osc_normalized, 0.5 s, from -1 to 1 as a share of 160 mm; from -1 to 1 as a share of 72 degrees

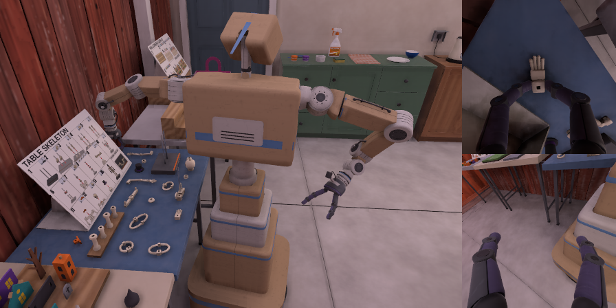R -113 -324 54, -65 56 -51, 74 62 -26, 126, tips 0 -74 146, 0 74 147. L 128 729 19, 0 0 -100, 84 -55 0, 16, tips 0 16 145, 0 -17 146. Base. Camera -1087 -218 881, 82 21 -53, 24 -97 -1

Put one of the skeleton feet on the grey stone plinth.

[0.000, 0.000, 0.000, 0.000, 0.000, 0.000, -1.00, 0.000, 0.000, 0.000, 0.000, 0.000, 0.000, 0.097, -0.216, 0.342, -0.025, 0.024, -0.315, 0.98, 0.000, -0.010, -0.003, 0.000, 0.010, -0.005, 0.000, 0.000, 0.000]
